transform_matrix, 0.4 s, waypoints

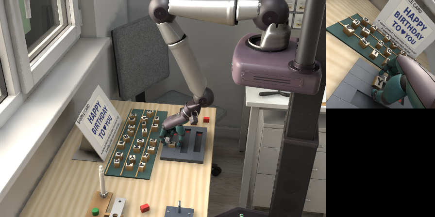R 367 51 24, 0 0 -100, 99 15 0, 25, tips 15 20 124, 15 75 125, 7 45 71, -10 41 63, -21 39 56. Base. Camera 11 1352 986, 25 -82 -51, -96 -29 0
matrix: -0.150 0.989 0.004 0.367 0.989 0.150 0.000 0.051 -0.001 0.004 -1.000 0.024; gripper: 0.025; thumb: 0.015 0.020 0.124; index: 0.015 0.075 0.125; middle: 0.007 0.045 0.071; ring: -0.010 0.041 0.063; little: -0.021 0.039 0.056
base: 0.000 0.000 0.000

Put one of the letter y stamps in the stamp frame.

matrix: -0.150 0.989 0.001 0.366 0.989 0.150 -0.001 0.051 -0.001 0.001 -1.000 0.022; gripper: 0.002; thumb: 0.016 0.036 0.122; index: 0.016 0.060 0.122; middle: 0.007 0.044 0.071; ring: -0.010 0.040 0.063; little: -0.020 0.040 0.056
